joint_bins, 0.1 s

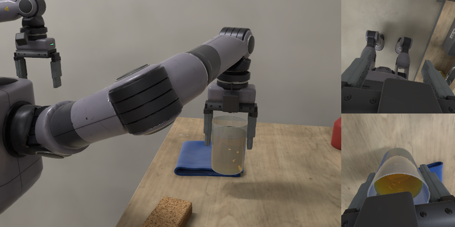R joints 54 132 -48 102 -64 98 -20, 165 -592 123, -1 1 -100, -1 100 1, 78. L joints 128 -1 -88 79 -53 98 -97, 338 -52 187, 0 0 -100, 0 -100 0, 94. Torso joints 262. Camera -564 -612 426, 93 19 -32, 20 -98 0

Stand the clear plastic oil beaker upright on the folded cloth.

118 120 140 127 128 128 138 197 128 128 128 128 128 128 128 255 128
